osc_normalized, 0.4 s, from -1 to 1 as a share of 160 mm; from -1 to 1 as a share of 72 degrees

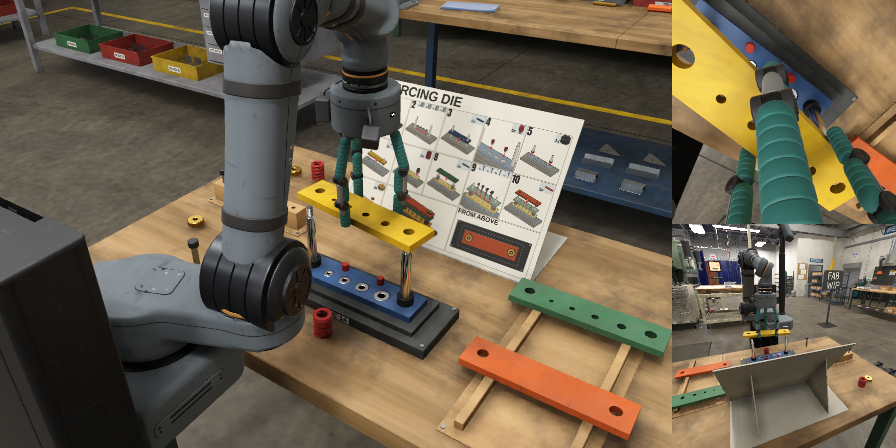R 416 -110 192, 1 0 -100, 98 -18 1, 82. Base. Camera -294 -560 686, 69 50 -53, 57 -82 -3

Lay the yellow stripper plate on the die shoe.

[0.025, 0.096, -0.012, 0.003, -0.004, 0.100, -0.09, 0.000, 0.000, 0.000]
